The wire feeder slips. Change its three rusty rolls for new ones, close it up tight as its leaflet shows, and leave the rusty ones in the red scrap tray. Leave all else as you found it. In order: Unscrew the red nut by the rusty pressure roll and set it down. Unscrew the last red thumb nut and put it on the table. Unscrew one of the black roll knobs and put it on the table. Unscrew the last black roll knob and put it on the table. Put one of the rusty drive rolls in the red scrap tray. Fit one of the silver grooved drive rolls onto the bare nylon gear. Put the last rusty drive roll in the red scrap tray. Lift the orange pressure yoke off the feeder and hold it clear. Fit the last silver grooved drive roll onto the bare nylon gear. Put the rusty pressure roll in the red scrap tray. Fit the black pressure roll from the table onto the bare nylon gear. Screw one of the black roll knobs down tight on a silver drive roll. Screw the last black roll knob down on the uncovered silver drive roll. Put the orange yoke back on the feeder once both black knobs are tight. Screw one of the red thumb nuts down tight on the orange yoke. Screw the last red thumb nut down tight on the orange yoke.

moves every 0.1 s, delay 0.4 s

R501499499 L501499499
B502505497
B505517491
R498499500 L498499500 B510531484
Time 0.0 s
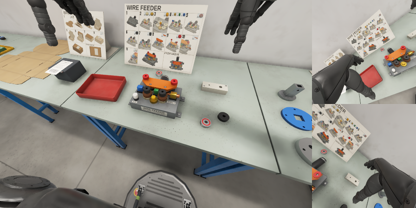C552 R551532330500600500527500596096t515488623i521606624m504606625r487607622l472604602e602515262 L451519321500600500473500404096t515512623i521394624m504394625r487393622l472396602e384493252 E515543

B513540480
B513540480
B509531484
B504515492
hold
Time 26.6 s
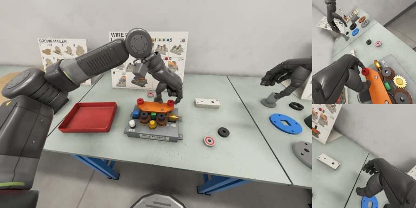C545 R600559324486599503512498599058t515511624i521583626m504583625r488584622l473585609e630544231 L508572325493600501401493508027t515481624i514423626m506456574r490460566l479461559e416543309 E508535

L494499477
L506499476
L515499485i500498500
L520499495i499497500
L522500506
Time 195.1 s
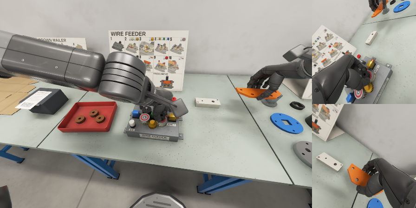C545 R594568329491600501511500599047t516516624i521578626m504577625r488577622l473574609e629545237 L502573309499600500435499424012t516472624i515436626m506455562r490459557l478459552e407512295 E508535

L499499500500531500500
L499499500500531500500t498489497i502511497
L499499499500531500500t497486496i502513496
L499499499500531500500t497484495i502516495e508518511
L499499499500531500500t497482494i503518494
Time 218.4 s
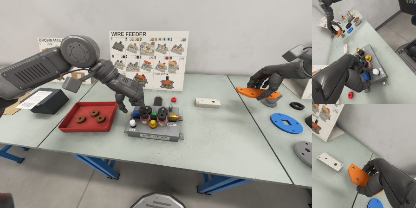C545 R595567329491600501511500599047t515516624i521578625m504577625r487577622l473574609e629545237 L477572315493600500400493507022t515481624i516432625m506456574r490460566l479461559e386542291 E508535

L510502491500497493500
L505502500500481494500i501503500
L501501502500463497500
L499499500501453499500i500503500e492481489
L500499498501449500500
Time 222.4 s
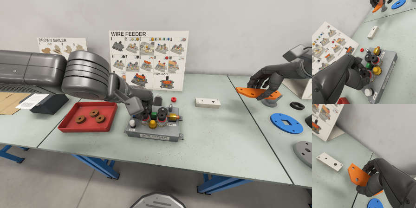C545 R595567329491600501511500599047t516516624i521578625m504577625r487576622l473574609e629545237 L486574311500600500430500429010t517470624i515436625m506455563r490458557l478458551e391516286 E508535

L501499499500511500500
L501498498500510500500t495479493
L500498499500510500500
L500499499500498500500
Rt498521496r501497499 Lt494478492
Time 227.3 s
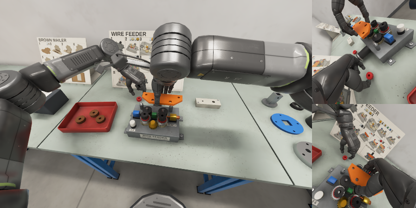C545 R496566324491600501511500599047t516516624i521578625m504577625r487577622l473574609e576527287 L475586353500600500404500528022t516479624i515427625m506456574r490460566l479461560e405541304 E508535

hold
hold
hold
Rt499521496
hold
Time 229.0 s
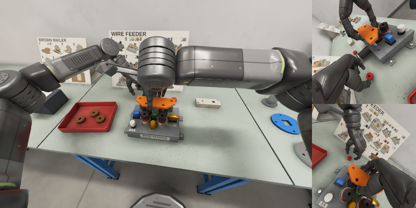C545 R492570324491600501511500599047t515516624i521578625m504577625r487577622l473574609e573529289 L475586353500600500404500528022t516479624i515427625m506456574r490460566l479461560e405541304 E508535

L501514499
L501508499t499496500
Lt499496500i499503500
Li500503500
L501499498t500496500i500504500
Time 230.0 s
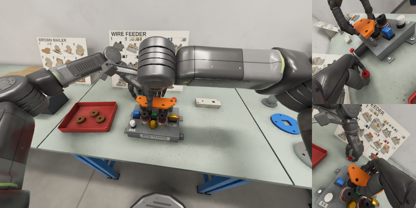C545 R492570324491600501511500599047t515516624i521578625m504577625r487577622l473574609e573529289 L476593353501600500404500528012t515472625i515432625m506456574r490460566l479461560e404545304 E508535

R501499499 Li501514496m500500497r500500497l501499497
R501501499500500499500 Lt501487496m500500497r500500497
R501503499 Lm500500497r500500497l500500498
R501504499500500499500 Lm500500497r500500497l500500498
R501504499500500499500
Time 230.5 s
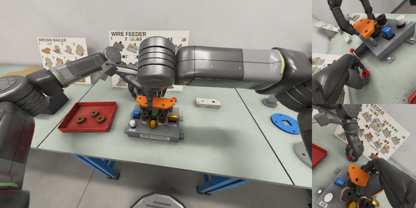C545 R492570324491600501511500599047t515516624i521578625m504577625r487577622l473574609e573529289 L476593353500600500404500528010t515470624i516433625m506456571r490460563l479461557e404545304 E508535

R501504499 Lm500500497r500499498l500499498
R501504499
R500504499
R501504499 Lm500499498r499499499l500499499
R501504498
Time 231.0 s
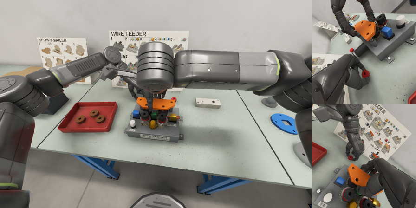C545 R493572324492600501511500599047t515516624i521578625m504577625r487577622l473574609e573529289 L476593353500600500404500528010t515470624i515434625m507456566r490460559l479460553e404545304 E508535

R501504498
R501504499 Lr500499499l500499499
R501502499
R501500499
hold
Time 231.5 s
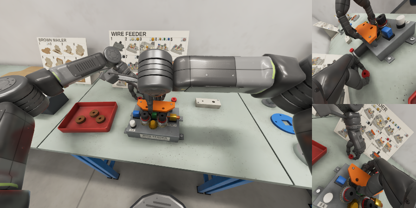C545 R493575324493600501511500599047t515516624i521578625m504577625r487577622l473574609e573531289 L476593353500600500404500528010t515470624i515434625m507455563r490459557l478459552e404545304 E508535

hold
Rt500511499i500494500m500497500r500498500
Rt501500500i500499500m500499500r500499500
Rt500499500i500501500m500501500r500501500l500501500
Rt500499500i500502500m500502500r500502500l500502500
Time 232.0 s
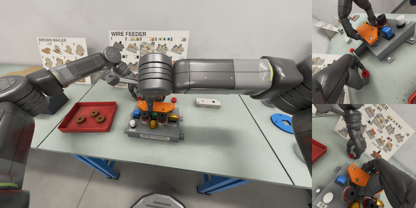C545 R493576324493600501511500599047t515516624i521578625m504577625r487577622l473574609e573531290 L476593353500600500404500528010t515470624i515434625m507455563r490458556l478458551e404545304 E508535

Rt500499500i500502500m500503500r500503500l500503500
Rt500498500i500503500m500503500r500503500l500504500
Rt500496500i500503500m500504500r500504500l500504500
Ri500502500
hold
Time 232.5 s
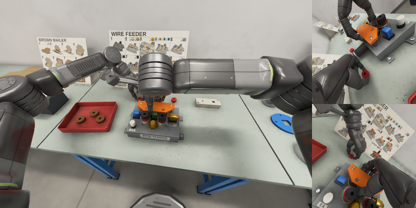C545 R493576324493600501511500599051t516513625i521580625m504579626r487578622l473575609e573532290 L476593353500600500404500528010t515470624i515434625m507455563r490458556l478458551e404545304 E508535

hold
Rt500497500
hold
Rt500496500
R500498498
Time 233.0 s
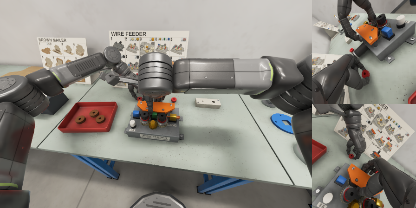C545 R493576324493600501511500599056t516512625i521582625m504583626r487582622l473579609e573531290 L476593353500600500404500528010t515470624i515434625m507455563r490458556l478458551e404545304 E508535

R500496498t500495499
R500493498
R501488499r500501500l500502500
R501483499t500502500l500505500
R502480499l500505500
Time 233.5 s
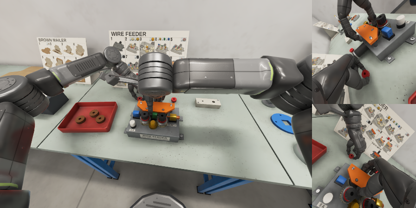C545 R493576324493600501511500599056t515511625i521582625m504583626r487582622l473579609e573531290 L476593353500600500404500528010t515470624i515434625m507455563r490458556l478458551e404545304 E508535

R501479499t500504501l500504500
R501482499
hold
R501497499
hold
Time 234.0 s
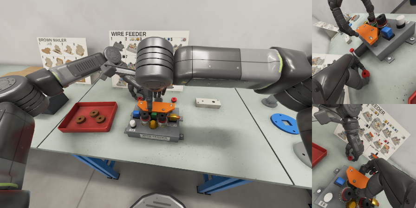C545 R493569324493600501511500599059t515509624i521582625m504583626r487583622l472584609e572528289 L476593353500600500404500528010t515470624i515434625m507455563r490458556l478458551e404545304 E508535

hold
R513498495t500497500i500503500m500503500r500503500l500503500 L500487498500498501500
R526497491t500493500i500507500m500506500r500507500l500506499 L501475497500496501500
R541495487 L503461494500494500500
R550495484 L504453489500492500500e494477493
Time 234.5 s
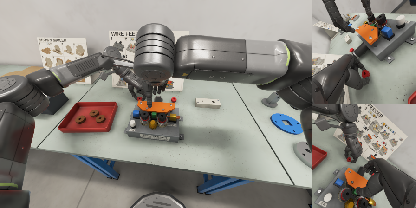C545 R493566324493600501511500599057t515511625i521582625m504583626r487583622l472585609e572526288 L476593353500600500404500528010t515470624i515434625m507455563r490458556l478458551e404545304 E508535

R555495483 L505451483500491500500e490475489
R556495482 L507456476500490500500e488476487
R555494483 L509467468500490500500
R555495483 L511479461500491500500
R555495483 L512491457500491500500
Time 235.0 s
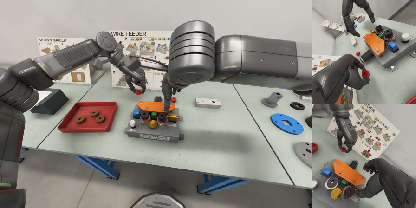C545 R509564318492600501511500599069t515504625i521589625m504589626r487590622l472591609e586527283 L476577350500600500402500519010t514470624i515434625m507455563r490458556l478458551e403539302 E508535

R555495483 L511499459500492500500
R555495483 L507507473500494500500e490498491
R555495483 L503512489e495501496
R555495484 L501510498
R554495484
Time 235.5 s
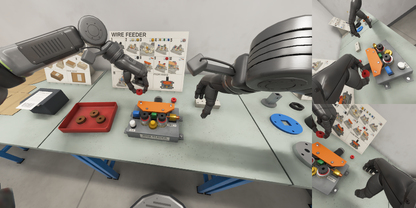C545 R537563310492600501511500599070t515504625i521589625m504589626r487590622l472591609e611532266 L481566333500600500400500503010t514470624i515434625m507455563r490458556l478458551e394531295 E508535

R554494483
R552494483
R542496486
R530497490
R516498495
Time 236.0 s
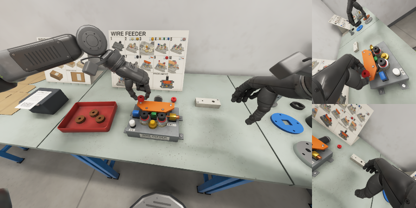C545 R564560301492600501511500599070t515504625i521589625m504589626r487590622l472591609e628539239 L482569328500600500400500499010t514470624i515434625m507455563r490458556l478458551e391530293 E508535

Lt503487497r500499499
hold
hold
hold
hold
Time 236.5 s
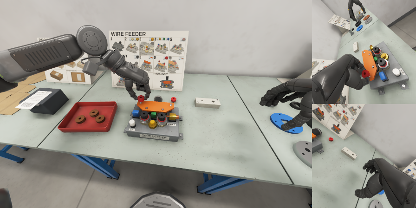C545 R581559296492600501511500599070t515504625i521589625m504589626r487590622l472591609e632545220 L482569329500600500400500499010t514470624i515434625m507455563r490458556l478458551e391530293 E508535

L499499499
R498499500 L498499500
hold
R498499499 L498499499
hold
Lt500487496
hold
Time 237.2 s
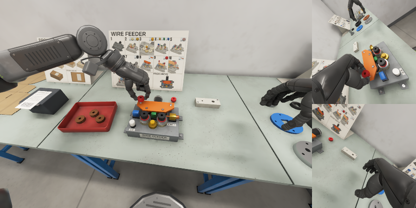C545 R581559296493600501511500599070t515504625i521589625m504589626r487590622l472591609e632545221 L482569329500600500400500499010t516470624i515434625m507455563r490457556l478458551e391530293 E508535

L499500500
L498501500
L498502500
L498503499
L499503499
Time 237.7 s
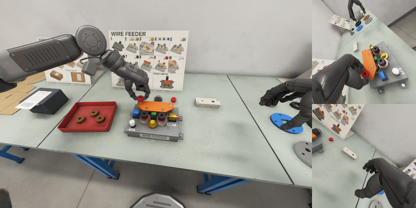C545 R580559296493600501511500599070t515504625i521589625m504589626r487590622l472591609e632545221 L481569329500600500400500499010t514470624i515434625m507455563r490457556l478458551e391530293 E508535

L499503499
L499502500
hold
hold
L499500499500480500500
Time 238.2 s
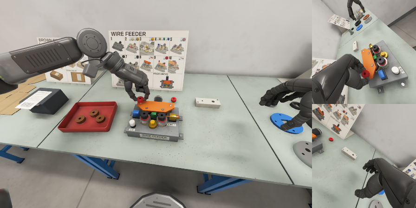C545 R580559296493600501511500599070t515504625i521589625m504589626r487590622l472591609e632545221 L481571329500600500400500499010t514470624i515434625m507455563r490457556l478458551e390531293 E508535

L499500499500461500500e488483483
L499500499500453499500t503487496e492473481
L499499500501456499500
L499499500500483500500t509488497i502512497
L499499500500516500500e498521508
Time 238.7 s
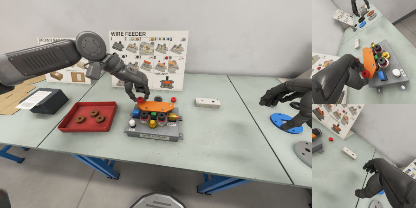C545 R580559296492600501511500599070t515504625i521589625m504589626r487590622l472591609e632545221 L481572329499600500402499482010t513469624i515434625m507455563r490457556l478458551e389531292 E508535

L498500500500538500500t513487497e499542518
Re500498500 L498500499500548500500e509543523
L499500498500553500500
L500500497499557500500t503488497
L501500496499553500500
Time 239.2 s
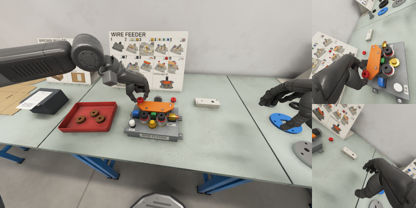C545 R580559296492600501511500599070t515504625i521589625m504589626r487590622l472591609e632545221 L481572329500600500409500458009t511469624i516435625m507455563r490457556l478458551e387526288 E508535

L500497496499535500500t499489497e524503517
L499496496
L499496496
hold
hold
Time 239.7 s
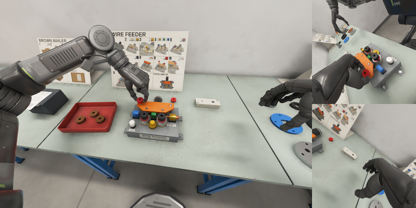C545 R580559296493600501511500599070t515504625i521589625m504589626r487590622l472591609e632544220 L481572329500600500410500543009t517469624i515434625m507455563r490457556l478458551e397540300 E508535

Lt503488497
Lt502494499i501506499
L500498497t500501500i500499500
hold
L500499497t500501500i500498500
L501500497t500501500i500498500
L501500498500498500500t501502500i500496500
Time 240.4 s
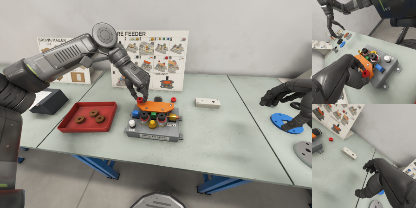C545 R580559296493600501511500599070t515504625i521589625m504589626r487590622l472591609e632544220 L481571329500600500412500548010t515470625i515433625m507455563r490457556l478458551e399540301 E508535

L500500499500488500500t501510499i500493500m500501505r500501502l500500502
L499499499500477500500t501510499i500495500m500500506r500502506l501502505
L499499499500470500500m500500506r500501504l501503505
L498498498501471500500t500502500m500500506r500501507l501502505e480493484
L490498490501481503500t500499500m500501505l500500503
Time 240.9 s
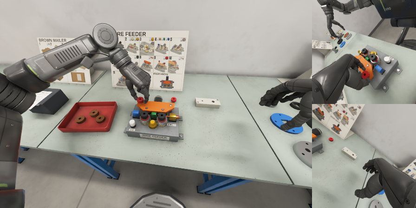C545 R580559296493600501511500599070t515504625i521589625m504589626r487590622l472591609e632544220 L481572328500600500411500546017t514474625i515430625m507455563r490457556l478458551e400540301 E508535

L482497482501492506500r500501505l500500502
L477497485500499505500r500500502l500500502
L476498496m500500501r500500501
L480499509
L486500517500500501500e500500500
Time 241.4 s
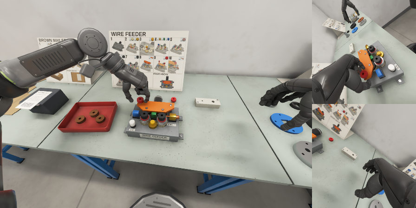C545 R580559296493600501511500599070t515504625i521589625m504589626r487590622l472591609e632544220 L479571326497600500400497507026t515482624i515426625m507457573r490459564l479460558e391537295 E508535

L498499520e509495507
L508499521
L518500514
L523501503i498493501
L522501489i498490501
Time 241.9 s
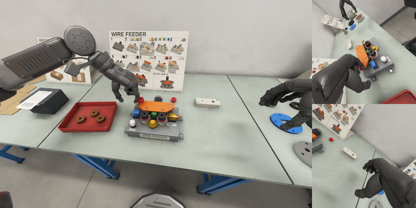C545 R580559296493600501511500599070t515504625i521589625m504589626r487590622l472591609e632545221 L470571328493600500401493507024t515481624i516428625m507457574r490460566l479460559e386538292 E508535

L517500478i499486502
L506500470i499486501
L493499472
L483498485i501502500
L478500497i501505500e486502488
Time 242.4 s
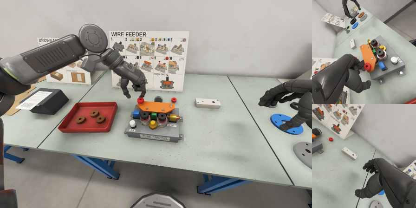C545 R580559296493600500511500599070t515504625i521589625m504589626r487590622l472591609e632544220 L477571332493600501400493506024t515481624i514428625m507457574r490460566l479460559e393536295 E508535

L480501510i501506500e492501493
L486500518
L498498521
L509499521
L518500513
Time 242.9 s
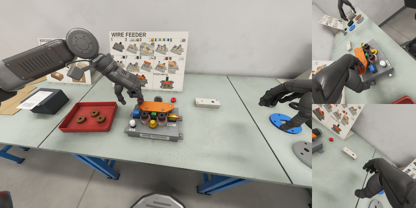C545 R580559296493600501511500599070t515504625i521589625m504589626r487590622l472591609e632544221 L472572325493600501401493507026t515481624i515423625m507457574r490460566l479460559e387537292 E508535

L523500503i498493501
L522500489i498489501
L518500478i499486502
L507500470i499486501e493498494
L494499472i501496500e487499489
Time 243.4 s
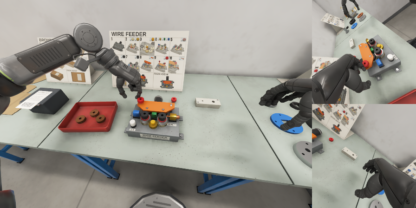C545 R580559296493600501511500599070t515504625i521589625m504589626r487590622l472591609e633544221 L473571333493600500400493507021t515481624i516435624m507457574r490460566l479460559e391537294 E508535

L482499484i501502500e485500487
L478500498i501505500
R499500502 L480500510
L487499518i500503500
L498499520
